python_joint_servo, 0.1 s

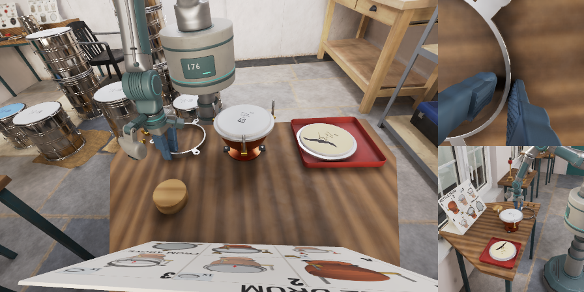R joints 10 62 96 -1 22 106, 579 -101 14, 0 -1 -100, 90 -43 0, 19. Torso joints 255. Base. Camera 1077 107 476, -75 -5 -66, 2 99 -10
arm.servo_j([0.179, 1.082, 1.672, -0.017, 0.383, 1.854])
arm.gripper.move(0.019)
torso.move(0.255)
base.move(0.000, 0.000, 0.000)

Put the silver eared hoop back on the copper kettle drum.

arm.servo_j([0.181, 1.082, 1.675, -0.006, 0.383, 1.842])
